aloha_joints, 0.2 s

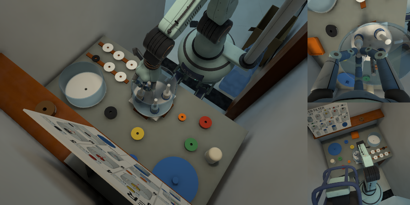R joints 7 -5 119 -7 47 -138, 376 -71 152, 12 -12 -98, -70 69 -17, 9, tips 0 -12 146, 10 6 147, -12 7 146. Torso joints 155. Base. Camera 713 192 916, -36 -22 -91, -62 79 6
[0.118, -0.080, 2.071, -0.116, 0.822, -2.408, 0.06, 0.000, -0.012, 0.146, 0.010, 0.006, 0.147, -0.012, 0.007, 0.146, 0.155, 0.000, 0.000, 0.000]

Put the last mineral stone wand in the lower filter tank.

[0.114, -0.073, 2.077, -0.119, 0.809, -2.402, 0.00, 0.000, -0.002, 0.141, -0.002, -0.001, 0.140, 0.000, 0.000, 0.139, 0.155, 0.000, 0.000, 0.000]
